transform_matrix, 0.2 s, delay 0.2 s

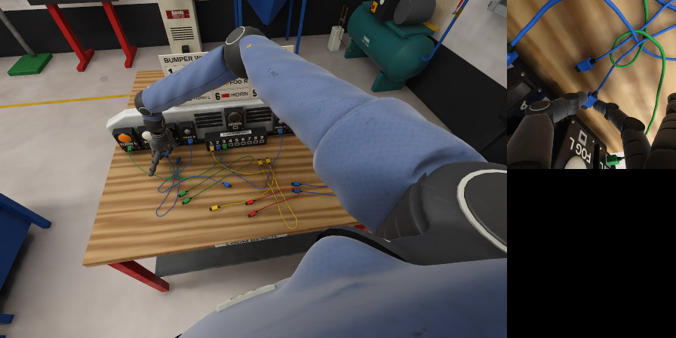R 968 -41 911, 24 4 -97, -52 85 -9, 66, tips 0 -18 175, 15 126 155, -15 14 178. Base. Head -30 53. Camera 124 -42 1752, 52 -31 -80, -51 -86 0
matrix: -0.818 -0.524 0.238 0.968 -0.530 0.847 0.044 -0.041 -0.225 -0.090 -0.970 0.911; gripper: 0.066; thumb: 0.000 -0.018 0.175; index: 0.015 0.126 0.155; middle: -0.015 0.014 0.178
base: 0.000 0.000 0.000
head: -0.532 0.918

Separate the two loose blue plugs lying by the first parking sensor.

matrix: -0.653 -0.724 0.220 0.968 -0.721 0.684 0.110 -0.016 -0.230 -0.087 -0.969 0.900; gripper: 0.050; thumb: 0.000 -0.010 0.172; middle: -0.015 0.001 0.174
